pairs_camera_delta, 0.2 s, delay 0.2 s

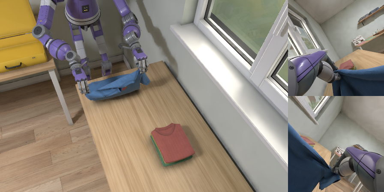R -333 -28 1389, 20 93 31, 35 23 -91, 0, tips 13 48 123, 22 47 124, 3 54 128, -13 47 121. L -15 -145 1416, 16 94 30, -42 -21 88, 0, tips 17 -39 125, 21 -52 126, 7 -50 125, -12 -47 122. Base. Camera 2013, 3 -63 -77

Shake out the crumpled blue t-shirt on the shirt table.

R: position x=+1 y=+3 z=+0 rotation rx=+0.2 ry=-0.2 rz=+0.2 thumb thumb_x=+7 thumb_y=+32 thumb_z=-19 index index_x=-3 index_y=-19 index_z=-10 middle middle_x=+2 middle_y=-16 middle_z=-9 ring ring_x=+0 ring_y=+0 ring_z=+0 | L: position x=+1 y=+3 z=+0 rotation rx=-0.1 ry=+0.0 rz=+0.0 thumb thumb_x=+3 thumb_y=-40 thumb_z=-22 index index_x=-2 index_y=+26 index_z=-13 middle middle_x=-2 middle_y=+10 middle_z=-6 | base forward=+0 left=+0 turn_left=+0.0
